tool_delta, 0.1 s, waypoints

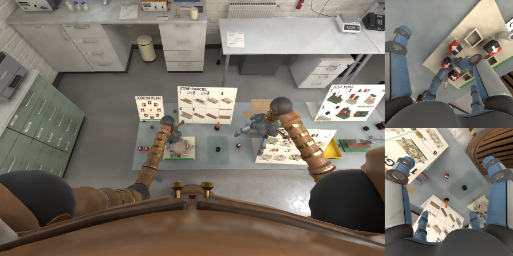R 362 809 363, 0 100 0, -100 0 0, 195, tips 0 -110 179, 109 0 179, 0 109 179, -109 0 179. L -143 1055 427, 0 100 0, 100 0 0, 24, tips 0 21 177, 116 0 177, 0 -22 178, -116 0 177. Base. Head 0 63. Camera 1105, 0 89 45, 100 0 0

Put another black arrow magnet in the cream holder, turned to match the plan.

R500500500500500500500 L500500492500500500499t500499500i504500498m500501500r496500498 B500500499 E497500
